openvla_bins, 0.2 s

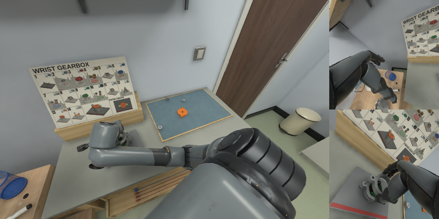R -231 138 563, 4 67 74, -34 -69 64, 64, tips 16 8 124, 27 87 125, 6 89 125, -14 43 57. L -438 36 206, 0 71 71, 88 33 -34, 96, tips 17 13 122, 29 -106 123, 6 -107 125, -18 -107 121. Base. Head -38 45. Camera 603, 0 -71 -71

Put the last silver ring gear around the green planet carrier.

128 129 128 128 123 123 130 128 128 128 128 128 128 128 128 128 128 128 128 128 128 128 128 128 128 255 128 128 128 128 128 128 128 128 128 128 128 128 128 128 128 128 128
